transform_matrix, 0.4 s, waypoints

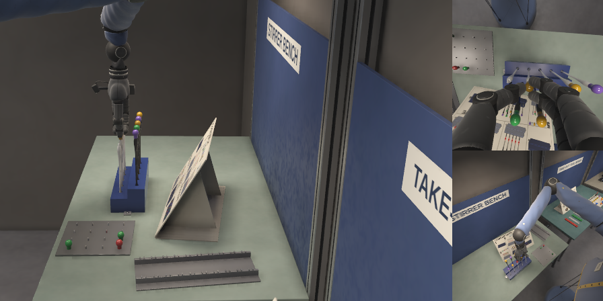R 645 18 256, 0 0 -100, 29 96 0, 3, tips 0 -14 177, 15 11 179, -15 12 178. Base. Camera 268 -1819 866, 36 87 -34, 93 -37 3
matrix: -0.957 0.289 -0.002 0.645 0.289 0.957 0.000 0.018 0.002 -0.001 -1.000 0.256; gripper: 0.003; thumb: 0.000 -0.014 0.177; index: 0.015 0.011 0.179; middle: -0.015 0.012 0.178
base: 0.000 0.000 0.000

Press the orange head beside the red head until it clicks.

matrix: -0.957 0.289 -0.003 0.646 0.289 0.957 -0.001 0.019 0.002 -0.002 -1.000 0.253; gripper: 0.000; thumb: 0.000 -0.005 0.174; index: 0.015 0.006 0.177; middle: -0.015 0.006 0.176
